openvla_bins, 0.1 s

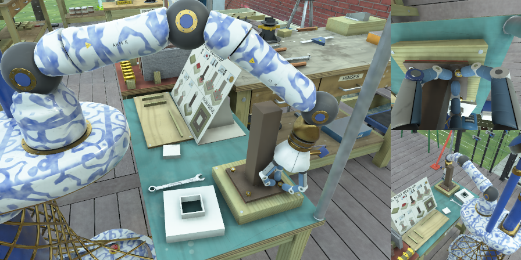R 220 147 717, -17 77 62, -26 57 -78, 20, tips 0 -17 133, 21 7 134, -14 8 132. Base. Camera 1349, -2 -82 -57

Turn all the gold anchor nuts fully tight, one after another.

132 131 126 127 133 124 29 128 128 128 127 127 128 128 129 128 128 128 128
